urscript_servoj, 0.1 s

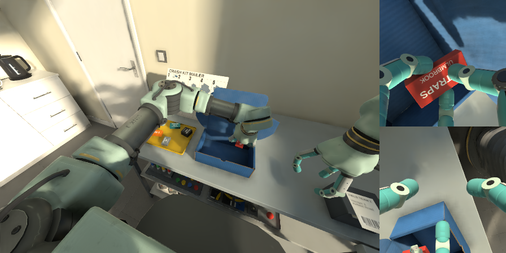R joints 127 48 -119 122 -98 93 91, 403 -236 1049, 0 1 -100, -61 80 1, 59, tips 0 -38 147, 33 19 147, -32 19 147. L joints 93 8 -98 94 -146 99 61, 568 -37 959, 46 1 -89, 89 2 46, 26, tips 0 15 143, 22 -8 145, -23 -8 145. Torso joints 367. Base. Head 22 42. Camera 103 29 1408, 68 29 -67, 38 -92 0
servoj([2.2112, 0.8453, -2.0784, 2.1337, -1.7039, 1.6166, 1.5824]) # right
rq_move(149) # right
set_thumb([0.000, -0.038, 0.147]) # right
set_index([0.033, 0.019, 0.147]) # right
set_middle([-0.032, 0.019, 0.147]) # right
servoj([1.6205, 0.1336, -1.7047, 1.6463, -2.5511, 1.7245, 1.0643]) # left
rq_move(209) # left
set_thumb([0.000, 0.015, 0.143]) # left
set_index([0.022, -0.008, 0.145]) # left
set_middle([-0.023, -0.008, 0.145]) # left
set_torso([0.367])
set_base([0.000, 0.000, 0.0000])
set_head([0.3922, 0.7334])

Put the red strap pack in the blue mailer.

servoj([2.2090, 0.8440, -2.0785, 2.1336, -1.7049, 1.6149, 1.5842]) # right
set_index([0.032, 0.019, 0.147]) # right
servoj([1.5509, 0.1322, -1.7384, 1.6292, -2.6047, 1.6827, 1.1028]) # left
rq_move(235) # left
set_index([0.009, -0.006, 0.141]) # left
set_middle([-0.010, -0.006, 0.140]) # left
set_base([0.000, 0.000, -0.0001])
